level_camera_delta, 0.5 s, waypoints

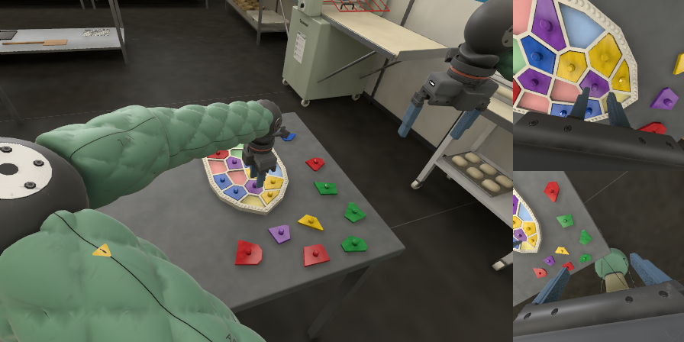R 401 308 472, 0 100 0, 100 0 3, 110. L 44 557 544, 0 100 1, 43 0 -90, 32. Base. Camera 615, 5 69 72, 100 -8 0

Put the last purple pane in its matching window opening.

L523480451500436500500 B500500500
